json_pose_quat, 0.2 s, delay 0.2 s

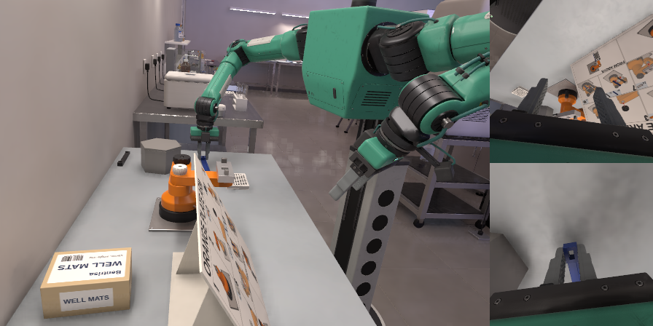R 434 -362 44, 0 -1 -100, -100 6 0, 19. L 316 457 266, 23 -44 -87, 88 48 -1, 70. Base. Camera 704 977 515, -30 -89 -34, -95 29 9
{"right": {"position": [0.434, -0.362, 0.044], "rotation": [0.001, 0.685, -0.729, 0.002], "gripper": 0.019}, "left": {"position": [0.316, 0.457, 0.266], "rotation": [0.219, 0.493, 0.831, -0.134], "gripper": 0.070}, "base": [0.000, 0.000, 0.000]}

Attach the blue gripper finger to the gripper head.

{"right": {"position": [0.436, -0.351, 0.114], "rotation": [0.000, 0.711, -0.703, -0.001], "gripper": 0.000}}
